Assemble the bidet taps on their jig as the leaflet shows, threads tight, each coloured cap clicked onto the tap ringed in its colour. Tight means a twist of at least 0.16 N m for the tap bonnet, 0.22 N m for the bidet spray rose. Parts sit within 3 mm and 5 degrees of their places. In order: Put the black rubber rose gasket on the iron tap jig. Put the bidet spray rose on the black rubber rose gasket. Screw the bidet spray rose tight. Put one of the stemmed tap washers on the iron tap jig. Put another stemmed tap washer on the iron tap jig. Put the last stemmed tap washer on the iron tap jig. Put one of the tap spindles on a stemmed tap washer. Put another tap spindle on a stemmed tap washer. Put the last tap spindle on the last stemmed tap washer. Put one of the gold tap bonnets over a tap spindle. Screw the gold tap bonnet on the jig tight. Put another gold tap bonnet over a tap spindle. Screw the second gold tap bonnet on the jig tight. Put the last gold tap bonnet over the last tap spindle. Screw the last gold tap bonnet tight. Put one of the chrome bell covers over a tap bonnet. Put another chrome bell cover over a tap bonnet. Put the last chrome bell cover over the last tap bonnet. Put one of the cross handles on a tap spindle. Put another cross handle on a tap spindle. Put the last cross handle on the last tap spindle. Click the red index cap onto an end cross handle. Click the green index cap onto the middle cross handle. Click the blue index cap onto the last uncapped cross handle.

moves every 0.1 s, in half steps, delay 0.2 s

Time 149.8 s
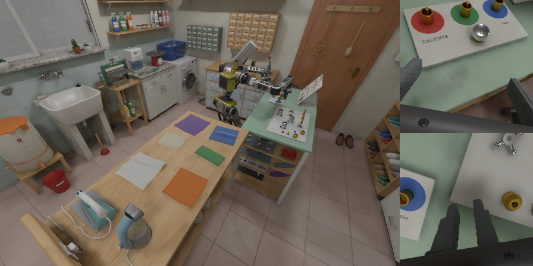C538 R727706658507600496499496400020e668657610 L717711755534563430410500456110e628670809

R476498411500526498500e431480472
R473498410500526498500
R473500410499526496500
R473500408499526496500
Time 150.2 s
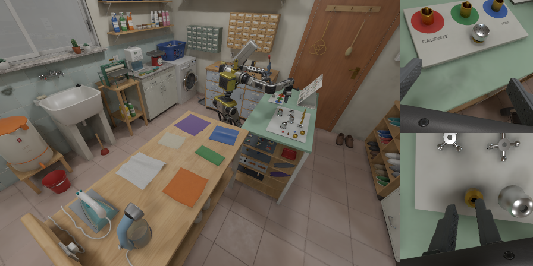C538 R722706640508599494481496402024e656653605 L717711755534563430410500456110e627670809

R475500407499524496500
R477502407497524497503e453494493
R481502408497526497500
R479500408500526498497
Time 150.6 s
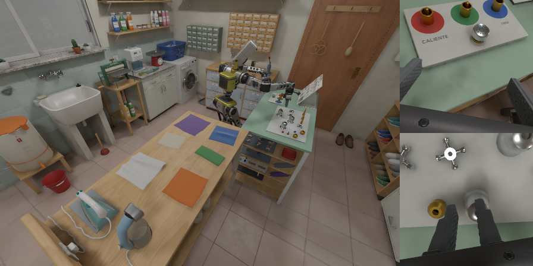C538 R715706617510599492460496408025e640648602 L717711755534563430410500456110e627670809

R475498409500526498500
R474500412499526496500
R474500412497526497500e473504499
R475502409497526497500
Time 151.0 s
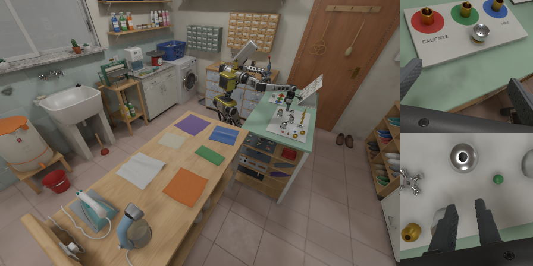C538 R710706597510599489443497418024e632647601 L717711755534563430410500456110e627670809

R477502409499526496500
R478502411499526496505
R478502411497526497500
R478500411497526497497
